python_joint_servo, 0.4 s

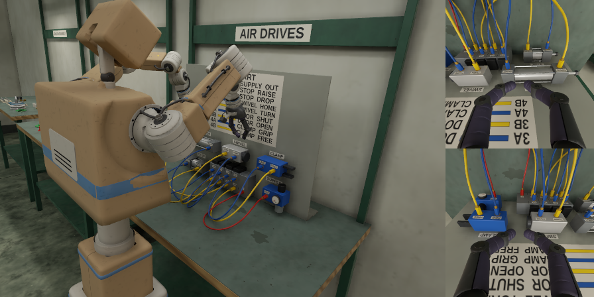R joints 125 -5 -117 67 -66 19 74, 536 -67 328, 42 2 -91, -1 100 2, 13, tips 0 -15 146, 0 15 147. L joints 124 23 -112 86 -71 10 64, 531 222 325, 41 -2 -91, 0 100 -2, 13, tips 0 15 146, 0 -14 146. Torso joints 593. Base. Camera -339 -778 631, 70 65 -31, 69 -72 6
right.servo_j([2.177, -0.089, -2.039, 1.174, -1.160, 0.338, 1.297])
right.gripper.move(0.013)
right.move_thumb(0.000, -0.015, 0.146)
right.move_index(0.000, 0.015, 0.147)
left.servo_j([2.165, 0.406, -1.959, 1.507, -1.241, 0.176, 1.109])
left.gripper.move(0.013)
left.move_thumb(0.000, 0.015, 0.146)
left.move_index(0.000, -0.014, 0.146)
torso.move(0.593)
base.move(0.000, 0.000, 0.000)

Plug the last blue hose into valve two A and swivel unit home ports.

right.servo_j([2.183, -0.106, -2.046, 1.164, -1.173, 0.344, 1.296])
right.move_index(0.000, 0.015, 0.146)
left.servo_j([2.174, 0.399, -1.965, 1.504, -1.251, 0.166, 1.108])
left.move_index(0.000, -0.014, 0.147)
